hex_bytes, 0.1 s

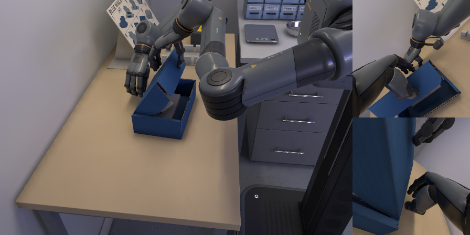R -149 644 960, -5 98 -17, -32 -17 -93, 21, tips 17 28 123, 25 66 125, 6 66 124, -14 66 121. L -34 514 924, 7 100 -2, 96 -8 -28, 58, tips 16 -17 123, 28 -91 125, 6 -91 124, -16 -89 121. Base. Camera 699, -2 63 78, 100 3 0

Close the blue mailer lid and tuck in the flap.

800800800800800800C958008008008008008008008008008008008008058067F68008008006ED800800800800800800800800800800800800800800800
